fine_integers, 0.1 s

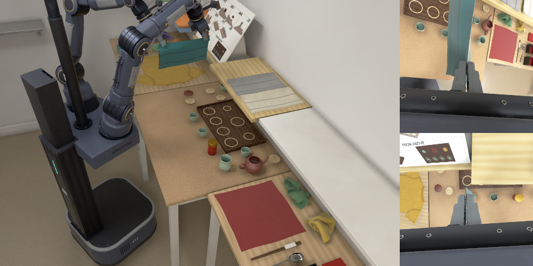R 510 -291 1360, 47 1 -88, -36 -91 -20, 2. L 324 -208 1359, 27 -48 -84, -35 -86 38, 2. Base. Camera -558 -1226 1993, 57 50 -65, 68 -73 3
50994,-29122,135973,-28796,6158,-7094,221,32382,-20801,135874,26115,-3913,4823,212,0,0,0

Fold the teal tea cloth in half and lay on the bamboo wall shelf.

51216,-29268,135845,-28787,6150,-7077,0,32582,-20936,135772,26122,-3909,4788,0,3254,-2813,-142
